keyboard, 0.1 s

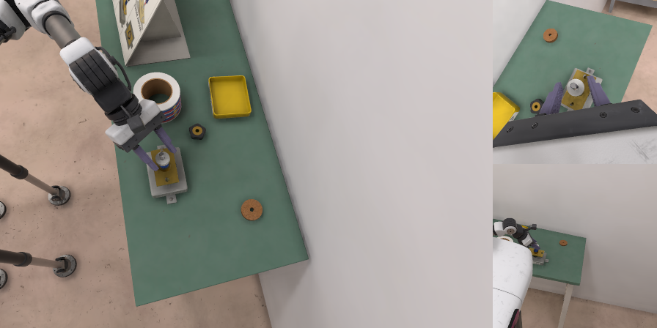R -94 682 269, 50 77 -40, -63 0 -78, 47. Camera 805, 14 92 35, 99 -15 0

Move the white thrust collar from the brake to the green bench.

> x29
